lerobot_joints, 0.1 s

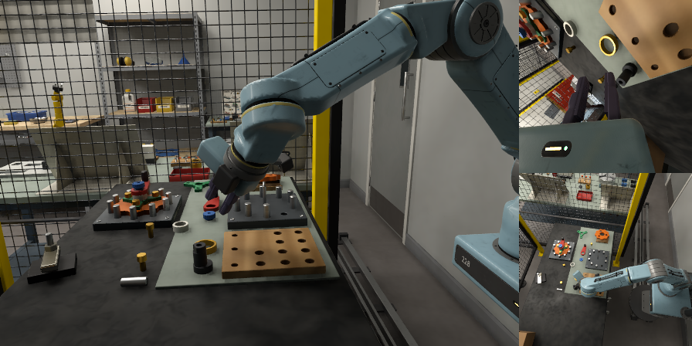R joints -18 42 -2 75 -54 61 -29, 716 103 101, 40 -40 -82, -65 52 -56, 25. Torso joints 588. Base. Camera 685 692 318, -5 -96 -27, -100 6 -3
{"j1.pos": -18.4, "j2.pos": 42.2, "j3.pos": -1.9, "j4.pos": 74.7, "j5.pos": -54.2, "j6.pos": 61.1, "j7.pos": -28.7, "grip.pos": 34, "t1.pos": 587.9, "forward.pos": 0.0, "left.pos": 0.0, "turn_left.pos": 0.0}

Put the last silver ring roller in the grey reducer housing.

{"j1.pos": -17.2, "j2.pos": 44.6, "j3.pos": -0.4, "j4.pos": 68.6, "j5.pos": -50.3, "j6.pos": 62.5, "j7.pos": -26.1, "grip.pos": 34, "t1.pos": 587.9, "forward.pos": 0.0, "left.pos": 0.0, "turn_left.pos": 0.0}
